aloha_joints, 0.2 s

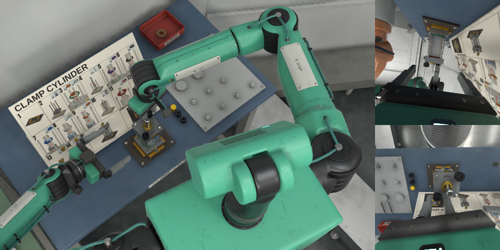R joints 82 19 -99 102 -100 81 -117, 511 -2 150, 0 0 -100, -37 93 0, 27. L joints 44 64 -84 114 -5 21 55, 464 134 137, 26 -94 -21, 96 26 0, 110. Torso joints 764. Base. Camera -90 230 1436, 36 -22 -91, -46 -89 4
[0.769, 1.111, -1.471, 1.985, -0.085, 0.364, 0.951, 1.00, 1.437, 0.338, -1.722, 1.782, -1.741, 1.406, -2.049, 0.25, 0.764, 0.000, 0.000, 0.000]

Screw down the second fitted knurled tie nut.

[0.769, 1.111, -1.471, 1.985, -0.085, 0.364, 0.951, 1.00, 1.437, 0.340, -1.722, 1.783, -1.740, 1.406, -2.046, 0.13, 0.764, 0.000, 0.000, 0.000]
